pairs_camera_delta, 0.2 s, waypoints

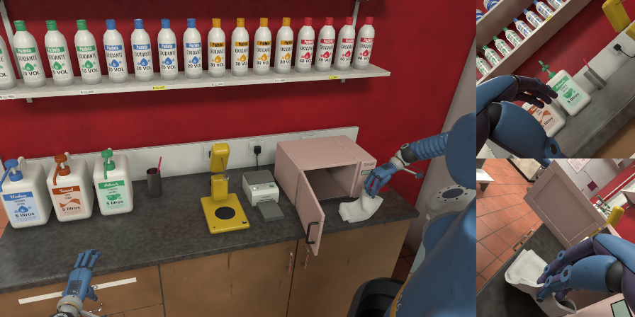R 596 158 1498, -26 87 42, -92 -9 -37, 0, tips 15 30 144, 24 44 144, 6 46 142, -10 42 137. L -462 384 1105, -6 18 98, 2 98 -18, 116, tips 15 27 139, 23 -111 142, 6 -111 142, -10 -112 137. Camera 1821, 3 -87 -50

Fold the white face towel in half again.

R: position x=+18 y=+8 z=+10 rotation rx=+0.0 ry=+0.0 rz=-0.1 grip=-1 thumb thumb_x=+0 thumb_y=+12 thumb_z=-1 index index_x=-2 index_y=-8 index_z=-4 middle middle_x=+0 middle_y=-3 middle_z=-2 ring ring_x=+0 ring_y=+1 ring_z=+0 | L: position x=+0 y=+0 z=+0
